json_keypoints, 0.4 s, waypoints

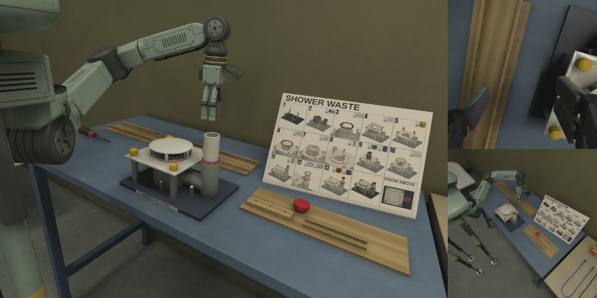R 668 -153 1043, -1 0 -100, -97 -26 1, 74. Base. Camera -26 -599 1252, 81 46 -37, 52 -85 7
{"arm": {"points": [668.5, -152.4, 1163.4, 712.8, -140.6, 1043.0, 622.2, -164.8, 1043.8]}, "base": [0.0, 0.0, 0.000]}

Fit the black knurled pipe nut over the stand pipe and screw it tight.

{"arm": {"points": [787.9, -74.6, 1114.1, 833.2, -62.2, 994.1, 742.6, -86.4, 994.1]}, "base": [0.0, -0.1, 0.000]}
